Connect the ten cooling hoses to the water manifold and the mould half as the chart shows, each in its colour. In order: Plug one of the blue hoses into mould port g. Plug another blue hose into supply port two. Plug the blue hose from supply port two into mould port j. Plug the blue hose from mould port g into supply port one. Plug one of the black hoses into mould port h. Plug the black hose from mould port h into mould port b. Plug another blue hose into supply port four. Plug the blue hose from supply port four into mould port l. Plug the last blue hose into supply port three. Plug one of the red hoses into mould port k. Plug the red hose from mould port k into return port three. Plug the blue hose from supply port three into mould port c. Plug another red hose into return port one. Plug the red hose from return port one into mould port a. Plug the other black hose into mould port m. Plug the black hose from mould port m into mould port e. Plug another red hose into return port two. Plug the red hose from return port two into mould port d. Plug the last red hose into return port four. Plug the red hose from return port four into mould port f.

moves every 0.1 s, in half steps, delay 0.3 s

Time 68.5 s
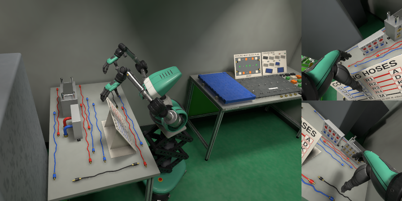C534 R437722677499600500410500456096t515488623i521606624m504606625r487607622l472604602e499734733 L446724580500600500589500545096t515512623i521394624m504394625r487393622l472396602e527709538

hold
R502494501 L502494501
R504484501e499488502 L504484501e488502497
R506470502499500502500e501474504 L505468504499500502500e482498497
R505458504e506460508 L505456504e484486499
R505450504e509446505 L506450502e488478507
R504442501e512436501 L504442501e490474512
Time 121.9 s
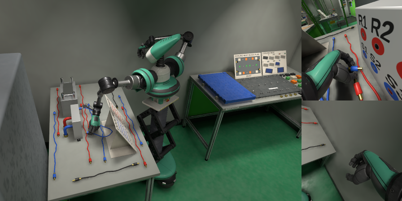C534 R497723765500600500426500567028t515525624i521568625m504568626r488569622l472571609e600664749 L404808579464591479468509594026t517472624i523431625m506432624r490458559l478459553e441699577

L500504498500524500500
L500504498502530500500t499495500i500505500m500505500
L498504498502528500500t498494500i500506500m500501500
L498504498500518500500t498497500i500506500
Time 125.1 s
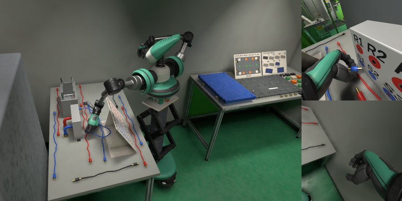C534 R497723765500600500426500567028t515525624i521568625m504568626r488569622l472571609e601664749 L402799574460591488489509599015t516467624i524440625m506436625r490457556l478458551e454696565

hold
hold
L500498500
hold
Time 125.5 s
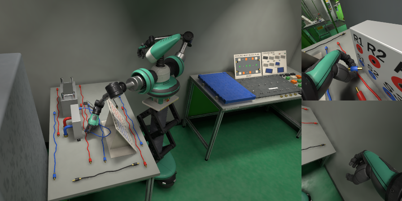C534 R497723765500600501426500567028t515525624i521568625m504568626r488569622l472571609e600664749 L402799574460591488489509599015t516467624i524440625m506436625r490457556l478458551e457699562

hold
L500470500
L500440500
L500424500
L500424500i499508497e539466489
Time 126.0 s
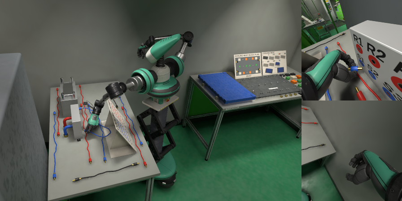C534 R497723764500600501426500567028t515525624i521568625m504568626r488569622l472571609e601664749 L401796574460591488489509599015t516467624i524440625m506436625r490457556l478458551e457698562

L498424500e541470489
L498430500
L498456500t501485495i498508497m500506498
Lt501488497i498506498m500504499
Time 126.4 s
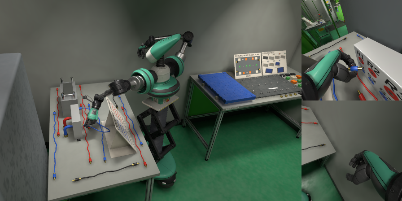C534 R497723765500600501426500567028t515525624i521568625m504568626r488569622l472571609e600664749 L401782574460591488489509599014t516468624i524441625m506436625r490457556l478458551e465690560

L500498500500500498500
Li499507498
hold
B499501500
